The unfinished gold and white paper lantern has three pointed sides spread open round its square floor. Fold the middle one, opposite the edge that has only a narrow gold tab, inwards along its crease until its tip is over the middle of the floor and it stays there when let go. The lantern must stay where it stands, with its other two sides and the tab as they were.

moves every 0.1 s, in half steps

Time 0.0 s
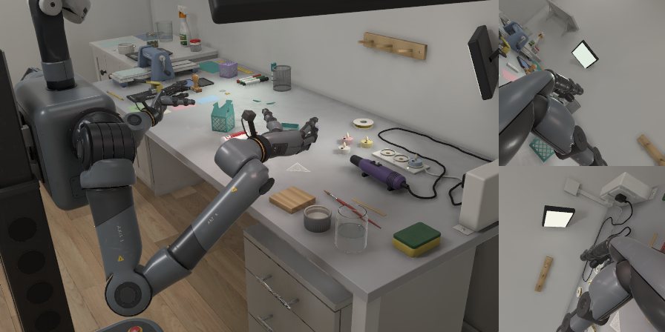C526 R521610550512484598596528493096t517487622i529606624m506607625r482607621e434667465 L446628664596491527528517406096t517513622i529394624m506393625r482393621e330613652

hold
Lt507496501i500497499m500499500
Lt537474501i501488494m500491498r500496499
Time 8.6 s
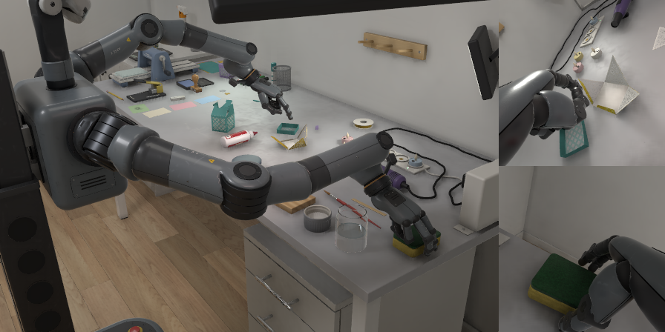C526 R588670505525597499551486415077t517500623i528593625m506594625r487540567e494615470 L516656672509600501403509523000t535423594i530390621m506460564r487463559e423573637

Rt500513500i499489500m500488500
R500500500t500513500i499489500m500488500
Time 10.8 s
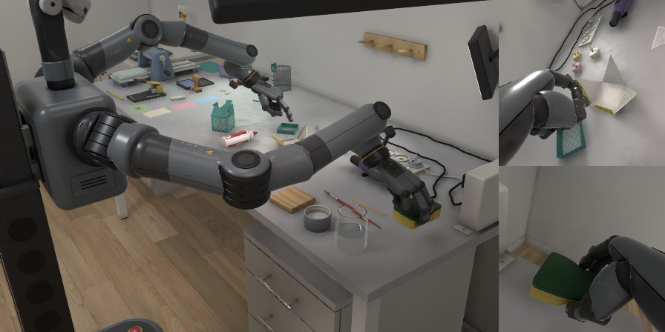C526 R587652510525597500553486416043t517518623i526577624m506578624r486543556e495608469 L516658670509600501403509523000t535423594i530390621m506460564r487463559e423573637

R471452572499476498500 L501536482
R466454586499468498500 L500540484
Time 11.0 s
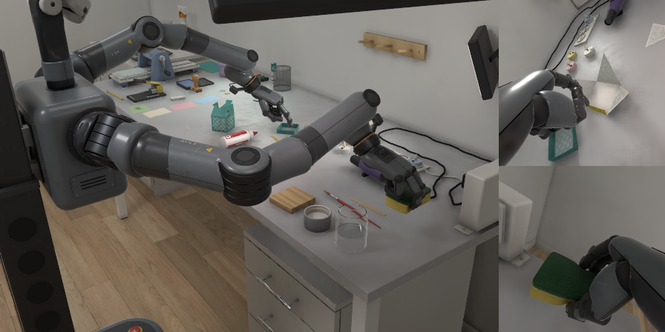C526 R584648516526597501559485421043t517518623i526577624m506578624r486543556e495607469 L516661669509600501403508524000t535423594i530390621m506460564r487463559e424574637

R463466588499466498500m500496499 L500542487
R463472591500464497500e502504506 L501542489
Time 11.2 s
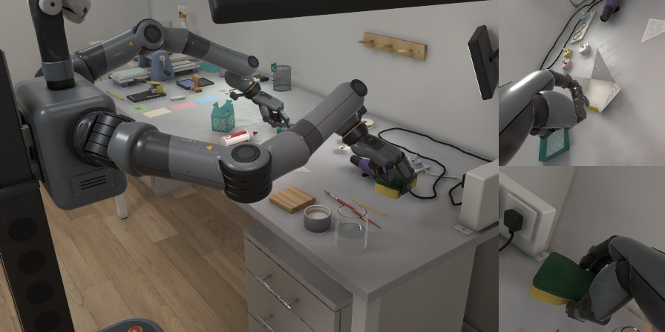C526 R580644526526596504569484429043t517518623i526577624m506578624r486543556e496606469 L516666667509600500403508524000t535423594i530390621m506460564r487463559e424577637

R463478591500464497500 L503538490
R461484592500466497500 L502526496
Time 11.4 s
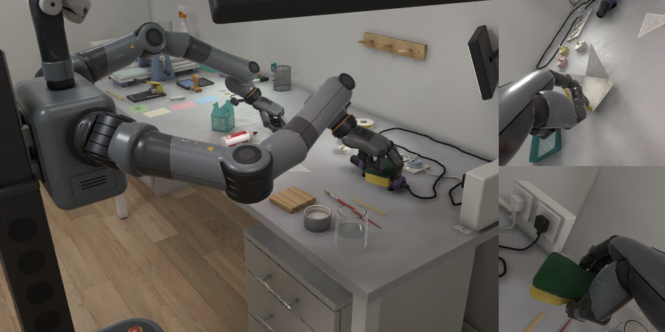C526 R576641536527596507578483440043t517518623i526577624m506577624r486543556e496606471 L516670666509600500403508524000t535423594i530390621m506460564r487463559e425579637

R461488595500464497500 L500516497500502500500
R461492595499464498500 L499512498
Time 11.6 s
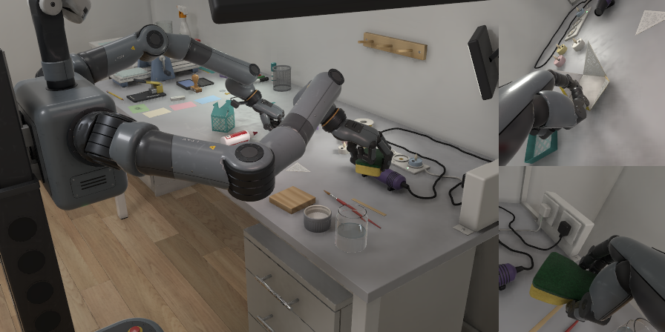C526 R570640550526596512587482454043t517518623i526577624m506577624r486543556e497607473 L516673666509600500403508525000t535423594i530390621m506460564r487463559e425581637

R462496594499464498500 L500510500
R464498596500464497500 L500510500
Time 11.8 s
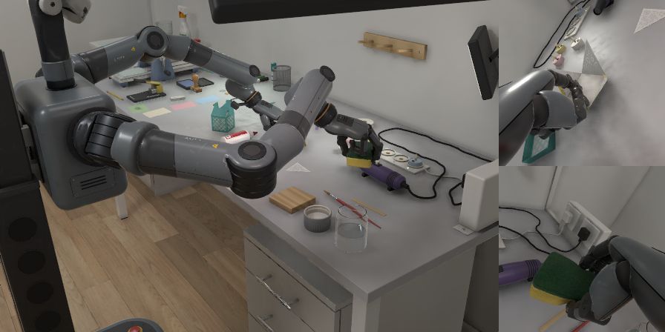C526 R566639560525596515592481466043t517518623i526577624m506577624r486543556e498607476 L516674666509600500403508525000t535423594i530390621m506460564r487463559e426582637

R462504594500466497500 L500510500
R462508594500466497500e507520538 L500508500
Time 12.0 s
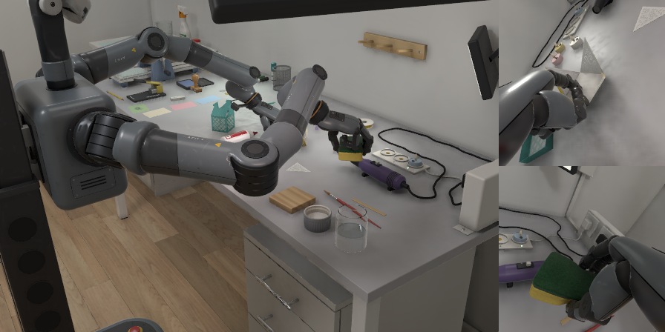C526 R562640571524595517595479479043t517518623i526577624m506577624r486543556e499608480 L516675666509600500403508525000t535423594i530390621m506460564r487463559e426583637

R462512594500464497500 L500506500
R464520593500464497500 L500506500
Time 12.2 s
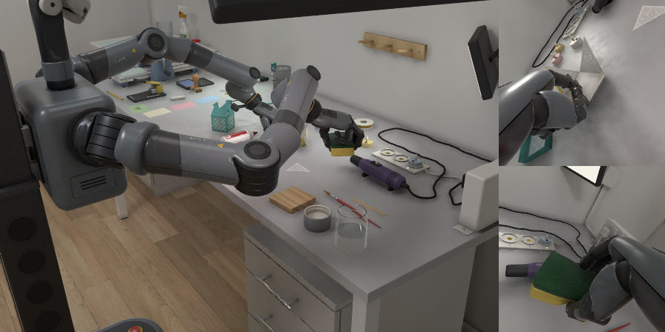C526 R557641581523595520597478492043t517518623i526577624m506577624r486543556e500611485 L516675666509600500404509525000t535423594i530390621m506460564r487463559e426583637

R464524590500464497500 L498506501
R464530590500464497500
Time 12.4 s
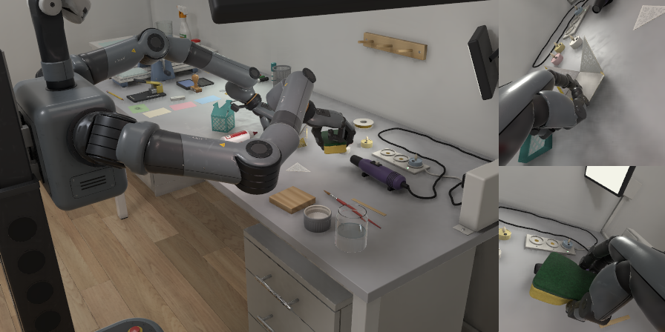C526 R554643589521595522597478502043t517518623i526577624m506577624r486543556e500612489 L516675666509600500404509525000t535423594i530389621m506460564r487463559e426583637

R466536589500466497500 L500506500
R467544587502468499500 Li500501500
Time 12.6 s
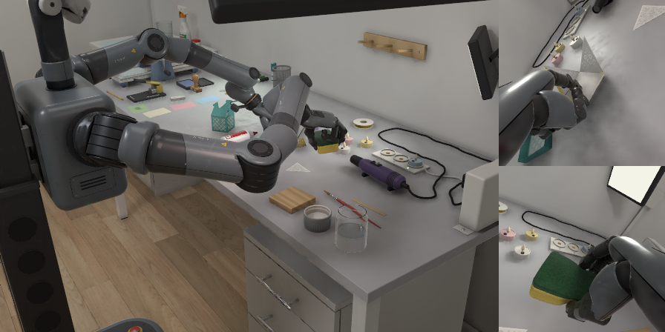C526 R549648601519595525595476518043t517518623i526577624m506577624r486543556e501614494 L516676666510600500404509525000t535423594i530389621m506460564r487463559e426583637

R471548582502472499500e493530546
R475550568502484499500
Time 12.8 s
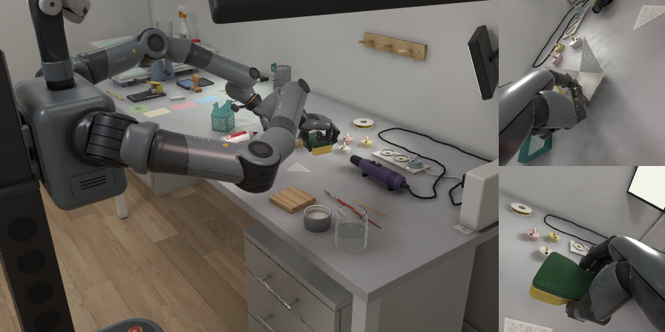C526 R546654610516595527593476527043t517518623i526577624m506577624r486543556e500617500 L517676666510600500404509525000t535423594i530389620m506460564r487463559e426584637

R480546555
R487534536 Li500502500
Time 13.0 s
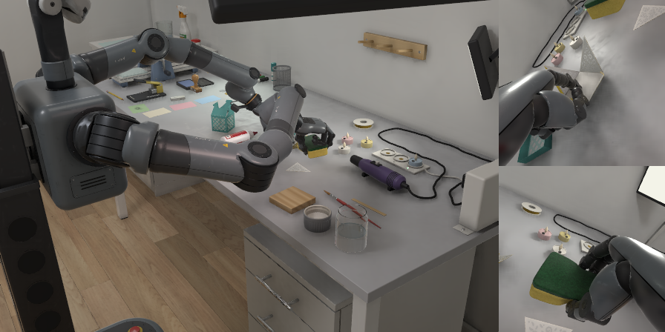C526 R544657615516595527593476528043t517518623i526577624m506577624r486543556e499619505 L517676666510600500404509525000t535423594i530389620m506460564r487463559e426584637

R492522519
Li500502501
